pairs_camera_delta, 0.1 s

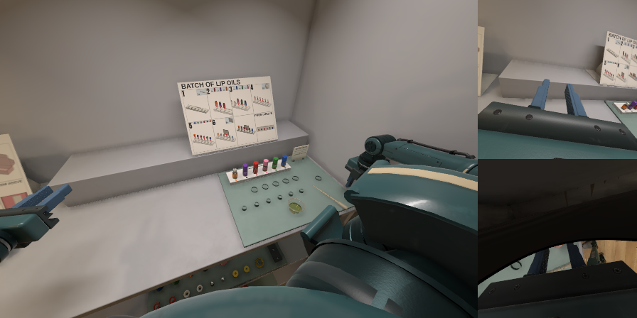R 457 118 635, 6 77 63, 34 58 -74, 34. L -435 77 377, -13 -49 86, 99 -8 10, 32. Base. Head -37 38. Camera 536, 0 -79 -61

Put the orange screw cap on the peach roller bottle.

R: position x=-1 y=+2 z=+2 | L: position x=+0 y=+0 z=+0 | base forward=+0 left=+0 turn_left=+0.0 | head pan=+0.1 tilt=+0.0
